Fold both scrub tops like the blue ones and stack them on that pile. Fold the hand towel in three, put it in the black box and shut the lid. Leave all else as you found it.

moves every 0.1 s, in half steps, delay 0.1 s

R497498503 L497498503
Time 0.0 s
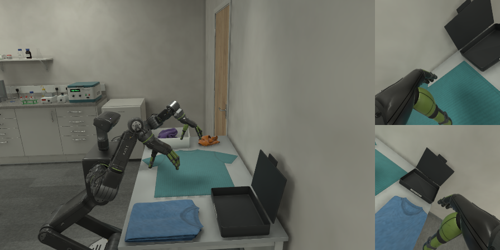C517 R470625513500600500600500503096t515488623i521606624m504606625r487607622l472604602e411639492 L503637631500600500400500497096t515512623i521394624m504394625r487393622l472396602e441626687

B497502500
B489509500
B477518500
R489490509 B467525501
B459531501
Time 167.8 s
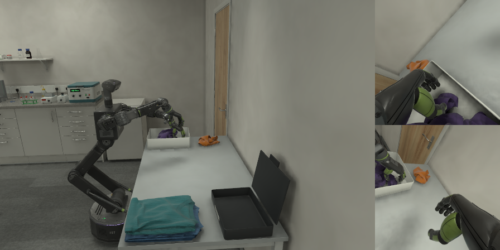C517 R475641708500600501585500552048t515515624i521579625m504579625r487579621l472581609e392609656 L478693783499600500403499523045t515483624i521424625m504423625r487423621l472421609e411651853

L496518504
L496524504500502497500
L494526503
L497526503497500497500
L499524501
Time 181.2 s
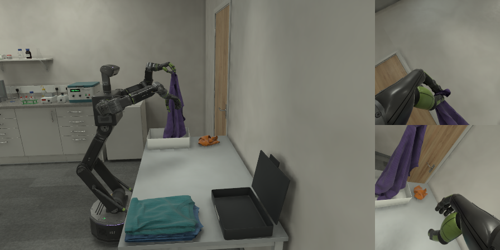C517 R472607703513598514569481570048t515515624i521579625m504579625r487579621l472581609e385586649 L472549800577561481441580514000t516463625i522448626m509449626r487453622l473451610e401588871

R488490486508482491500 L494414500497500483500e504468479
R488488486510484493500 L494414500497500483500e504468479
R487490485511486494500 L494414503495500485500e502466477
R487490485511486494500 L494414503497500486500
R487490485511486494500 L496414502497500486500
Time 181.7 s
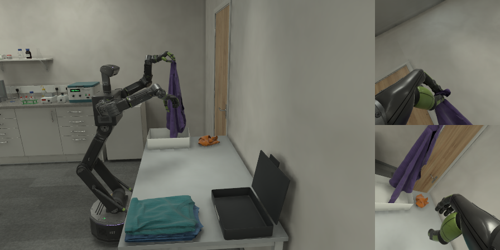C517 R469605699517595525555469577048t515515624i521579625m504579625r487579621l472581609e382591646 L471526800585549479453587511000t516463625i522448626m509449626r487453622l473451610e401579865

R485488483511486494500 L497410500497500486500
R487490485511488494500 L499410499495500487500
R487492485511488494500 L497410500495500487500
R485490486511486494500 L497410500497498486500
R485490486511486494500 L496410499497498486500i496526487e489452459
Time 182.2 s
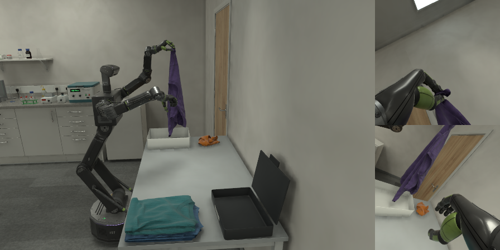C517 R466603695519591536545459579048t515515624i521579625m504579625r487579621l472581609e380594644 L472504799589539478462592509000t516463625i522448626m509449626r487453622l473451610e401568856

R485490486511486494500 L496410496497500486500e486452457
R484492485511486494500 L494412497497500486500e485454452
R487494488508488494500 L496426499497500489500
R491494492507492496500 L497444500497500492500
R494494497 L497466503
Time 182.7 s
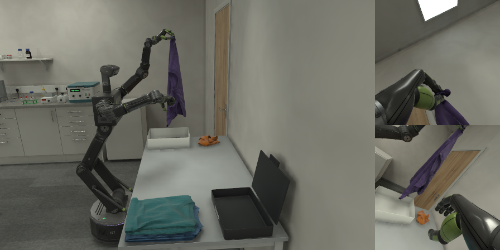C517 R463601690519586548531448580048t515515624i521579625m504579625r487579621l472581609e380597643 L472480797593528477473596506000t516463625i522448626m509449626r487453622l473451610e397555844

L497486506498498496500
R496496504500500500500
hold
hold
hold
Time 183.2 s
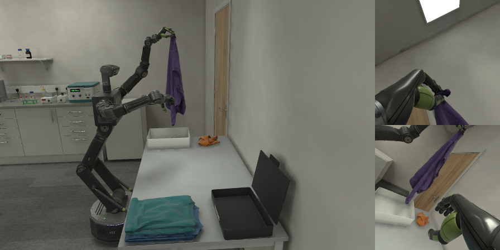C517 R463601690519585549530447579048t515515624i521579625m504579625r487579621l472581609e379597643 L472477797594526478475597505000t516463625i522448626m509449626r487453622l473451610e396553842

L494498500
R496498502
L494500503
hold
L496498504
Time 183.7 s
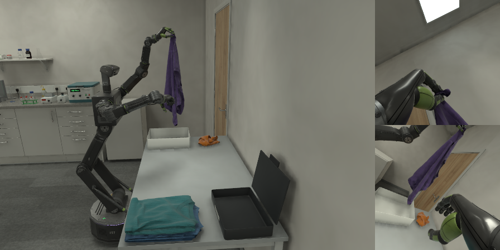C517 R463601690519585549530447579048t515515624i521579625m504579625r487579621l472581609e379597643 L472477797594526478475597506000t516463625i522448626m509449626r487453622l473451610e396553842

hold
hold
hold
hold
hold
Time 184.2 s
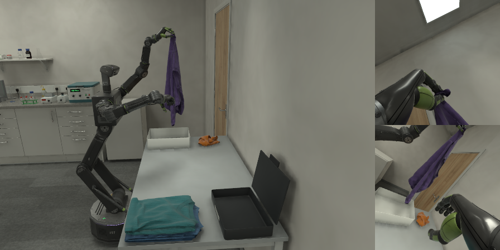C517 R463601690519585549530447579048t515515624i521579625m504579625r487579621l472581609e379597643 L472477797594526478475597505000t516463625i522448626m509449626r487453622l473451610e396553842

hold
hold
hold
hold
hold
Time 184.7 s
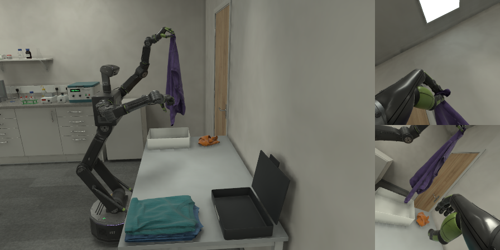C517 R463601690519585549530447579048t515515624i521579625m504579625r487579621l472581609e379597643 L472477797594526478475597505000t516463625i522448626m509449626r487453622l473451610e396553842

hold
hold
hold
hold
hold
hold
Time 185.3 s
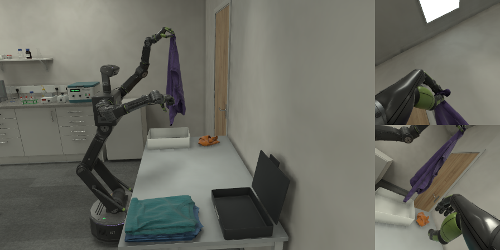C517 R463601690519585549530447579048t515515624i521579625m504579625r487579621l472581609e379597643 L472477797594526478475597505000t516463625i522448626m509449626r487453622l473451610e396553842

hold
hold
hold
hold
hold
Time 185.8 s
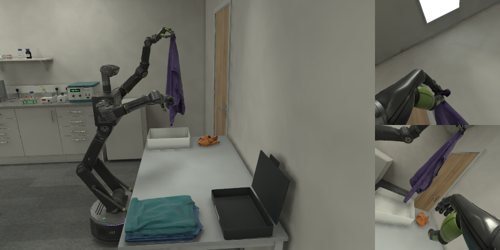C517 R463601690519585549530447579048t515515624i521579625m504579625r487579621l472581609e379597643 L472477797594526478475597505000t516463625i522448626m509449626r487453622l473451610e396553842

hold
hold
hold
hold
hold
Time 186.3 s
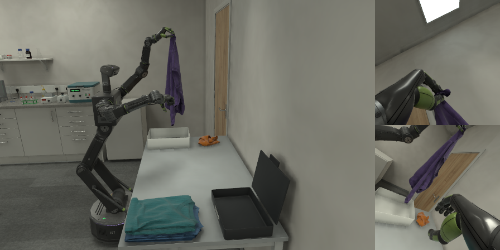C517 R463601690519585549530447579048t515515624i521579625m504579625r487579621l472581609e379597643 L472477797594526478475597505000t516463625i522448626m509449626r487453622l473451610e396553842

hold
hold
hold
hold
hold
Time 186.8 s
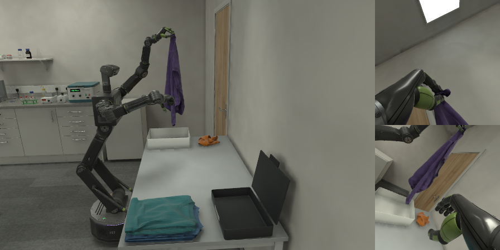C517 R463601690519585549530447579048t515515624i521579625m504579625r487579621l472581609e379597643 L472477797594526478475597505000t516463625i522448626m509449626r487453622l473451610e396553842

hold
hold
hold
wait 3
B500498500
B500494500
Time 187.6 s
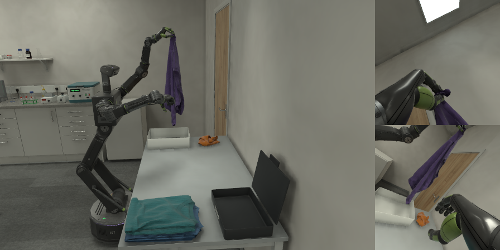C517 R463601690519585549530447579048t515515624i521579625m504579625r487579621l472581609e379597643 L472477797594526478475597505000t516463625i522448626m509449626r487453622l473451610e396553842

B501488500
B501483499
B502477499
B502472499
B502467499
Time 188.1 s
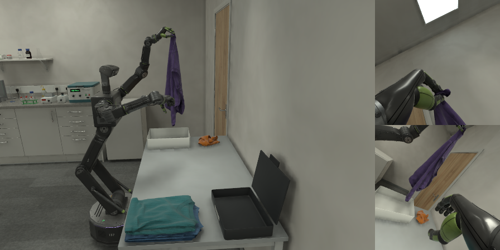C517 R463601682519585549531447579048t515515624i521579625m504579625r487579621l472581609e380597636 L473477789594526477475597505000t516463625i522448626m509449626r487453622l473451610e397553834

B502463499
B503458499
B503454499
B503451498
B503448498
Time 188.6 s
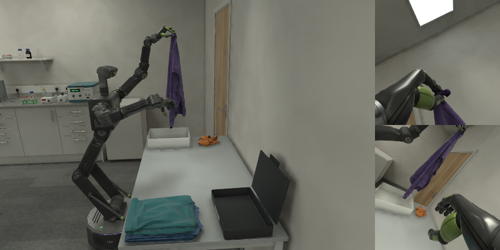C517 R465601659519585549531447579048t515515624i521579625m504579625r487579621l472581609e382597615 L475477766594526477475597506000t516463625i522448626m509449626r487453622l473451610e400553813

B503445498
B504443498
B504441498
B504440498
B504438498
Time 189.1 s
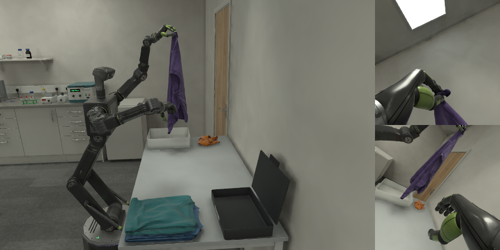C517 R468601627519585549531447579048t515515624i521579625m504579625r487579621l472581609e384597585 L479477734594526476475597506000t516463625i522448626m509449626r487453622l473451610e403553783

B504438498
B504438498
B504440498
B503440498
B503442498
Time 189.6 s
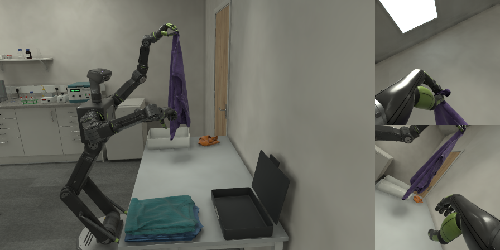C517 R470601593520585549532447579048t515515624i521579625m504579625r487579621l472581609e386597551 L482477700593526476475597506000t516463625i522448626m509449626r487453622l473451610e407553750

B504445499
B504447499
B503450498
B503454498
B503457499
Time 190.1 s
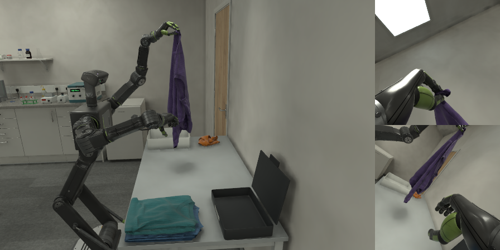C517 R473601564520585549533447578048t515515624i521579625m504579625r487579621l472581609e388597522 L485477670593526475475597506000t516463625i522448626m509449626r487453622l473451610e410554720

B502461499
B502466499
B502470499
B502475499
B501481499
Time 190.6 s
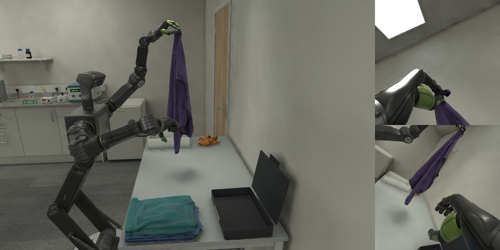C517 R474601544520585549533447578048t515515624i521579625m504579625r487579621l472581609e389597501 L486477651593526475475597506000t516463625i522448626m509449626r487453622l473451610e412554700

B501487500
B500492500
hold
hold
hold
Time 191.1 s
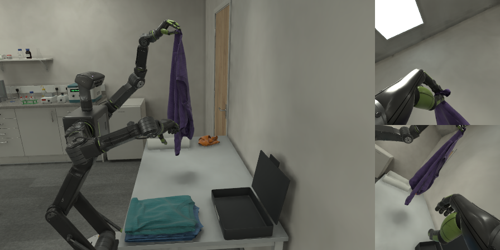C517 R474601539520585549533447578048t515515624i521579625m504579625r487579621l472581609e389597495 L487477646593526475475597506000t516463625i522448626m509449626r487453622l473451610e413554693

hold
hold
hold
hold
hold
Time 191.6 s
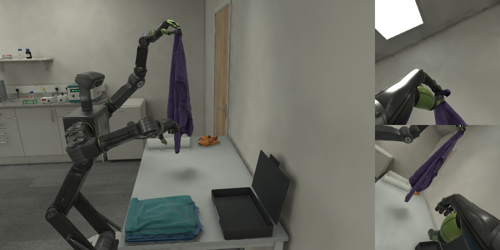C517 R474601539520585549533447578048t515515624i521579625m504579625r487579621l472581609e389597495 L487477645593526475475597506000t516463625i522448626m509449626r487453622l473451610e412553693

hold
hold
hold
hold
hold
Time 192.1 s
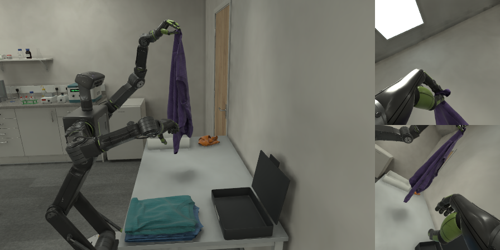C517 R474601539520585549533447578048t515515624i521579625m504579625r487579621l472581609e389597495 L487477646593526475475597506000t516463625i522448626m509449626r487453622l473451610e412553693

hold
hold
hold
hold
hold
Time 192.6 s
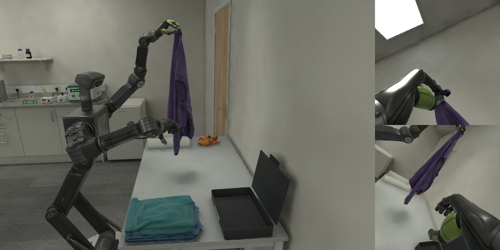C517 R474601539520585549533447578048t515515624i521579625m504579625r487579621l472581609e389597495 L487477646593526475475597506000t516463625i522448626m509449626r487453622l473451610e413553693

hold
hold
hold
hold
hold
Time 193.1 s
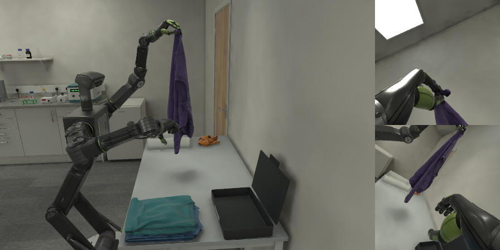C517 R474601539520585549533447578048t515515624i521579625m504579625r487579621l472581609e389597495 L487477646593526475475597506000t516463625i522448626m509449626r487453622l473451610e413553693

hold
hold
hold
hold
hold
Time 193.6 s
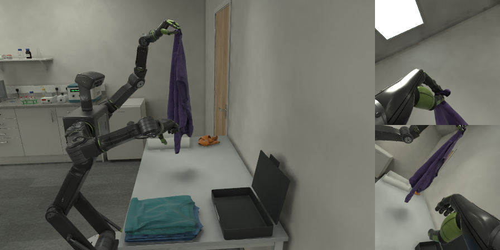C517 R474601539520585549533447578048t515515624i521579625m504579625r487579621l472581609e389597495 L487477646593526475475597506000t516463625i522448626m509449626r487453622l473451610e412553693

hold
hold
hold
hold
hold
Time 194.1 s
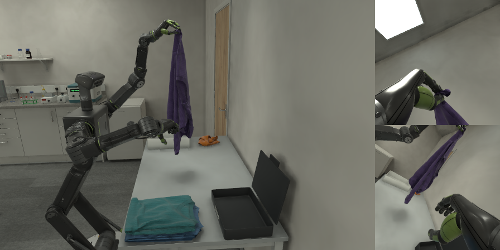C517 R474601539520585549533447578048t515515624i521579625m504579625r487579621l472581609e389597495 L487477646593526475475597506000t516463625i522448626m509449626r487453622l473451610e412553693

hold
hold
hold
hold
hold
hold
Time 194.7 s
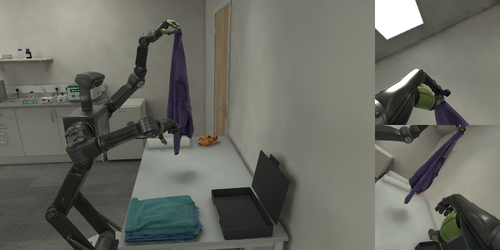C517 R474601539520585549533447578048t515515624i521579625m504579625r487579621l472581609e389597495 L487477646593526475475597506000t516463625i522448626m509449626r487453622l473451610e413553693

hold
hold
hold
hold
hold
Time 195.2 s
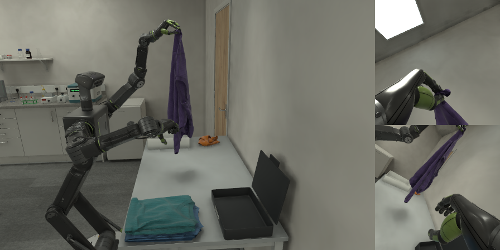C517 R474601539520585549533447578048t515515624i521579625m504579625r487579621l472581609e389597495 L487477646593526475475597506000t516463625i522448626m509449626r487453622l473451610e413553693

hold
hold
hold
hold
Re509512503
Re509524503
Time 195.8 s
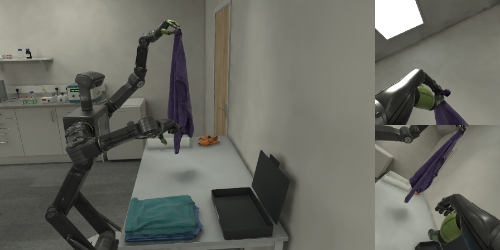C517 R474601539520585549533447578048t515515624i521579625m504579625r487579621l472581609e389597495 L487477646593526475475597506000t516463625i522448626m509449626r487453622l473451610e413553693

Re516526504
Re513522504
Re517526505
Re516526507
Re517526508 Le498502493
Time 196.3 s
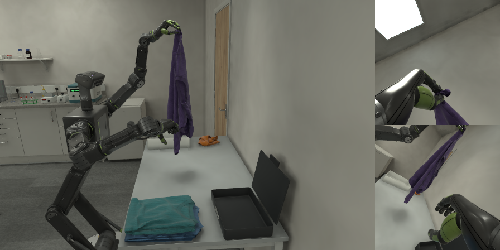C517 R474601539520585549533447578048t515515624i521579625m504579625r487579621l472581609e392604496 L487477646593526475475597506000t516463625i522448626m509449626r487453622l473451610e413553693

Re517526511
Re522526512
Re520530514
Re520526514
Re523528516
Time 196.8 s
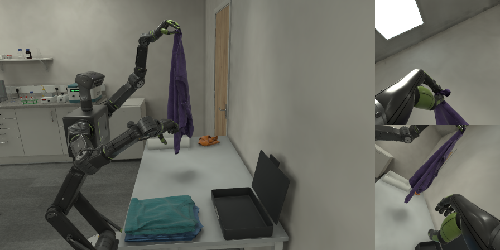C517 R474601539520585549533447578048t515515624i521579625m504579625r487579621l472581609e396611498 L486477646593526475475597506000t516463625i522448626m509449626r487453622l473451610e413553693

Re527530520
Re528532523
Re529528525
R496500504501502501500t500492500i500508500m500508500r500509500l500508500e526526522
R497504509504506504500t500480500i500520500m500520500r500518500l500518496e507526513
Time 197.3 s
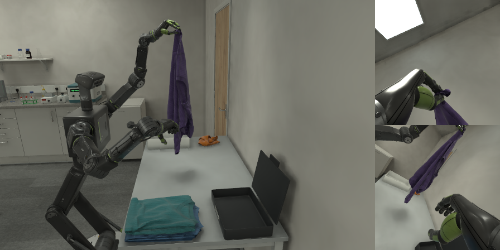C517 R474601539520585549533447578048t515515624i521579625m504579625r487579621l472581609e402619503 L487477646593526475475597506000t516463625i522448626m509449626r487453622l473451610e413553693

R496512513509512508500t500480500i500519500m500520500r500517500l500517495e493522499
R493520519515518514500r500513500e473528488
R492526523519522515500
R492528529520524516500m500501500
R491528533522526518500
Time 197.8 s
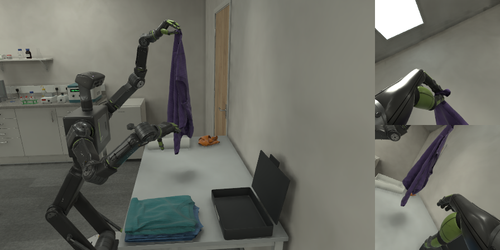C517 R473605543519581555548443567090t515494624i521598625m504599625r487599622l472600605e397627502 L487477646593526475475597506000t516463625i522448626m509449626r487453622l473451610e412553693

R493530537522526518500
R494534541520524516500
R494534541519524518500
R493534543520524519500
R494532544522524518500
